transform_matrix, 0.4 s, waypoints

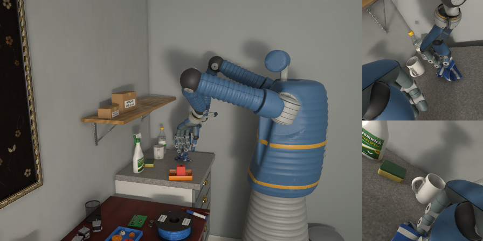R 688 -348 931, 0 0 -100, 100 0 0, 0, tips 27 65 196, 37 88 200, 8 84 198, -22 82 194. L 569 -79 1066, 0 0 -100, -77 64 0, 41, tips 27 -41 198, 37 -108 199, 7 -108 199, -22 -109 194. Camera 128 1709 1637, 26 -94 -21, -96 -27 0
right matrix: -0.003 1.000 0.001 0.688 1.000 0.003 -0.003 -0.348 -0.003 0.001 -1.000 0.931; gripper: 0.000; thumb: 0.027 0.065 0.196; index: 0.037 0.088 0.200; middle: 0.008 0.084 0.198; ring: -0.022 0.082 0.194
left matrix: -0.641 -0.768 -0.002 0.569 -0.768 0.641 0.004 -0.079 -0.002 0.004 -1.000 1.066; gripper: 0.041; thumb: 0.027 -0.041 0.198; index: 0.037 -0.108 0.199; middle: 0.007 -0.108 0.199; ring: -0.022 -0.109 0.194

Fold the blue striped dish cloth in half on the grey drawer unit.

right matrix: -0.004 1.000 0.001 0.713 1.000 0.004 -0.002 -0.349 -0.002 0.001 -1.000 0.947; thumb: 0.030 0.084 0.189; index: 0.036 0.074 0.194; middle: 0.008 0.079 0.196
left thumb: 0.027 -0.042 0.198
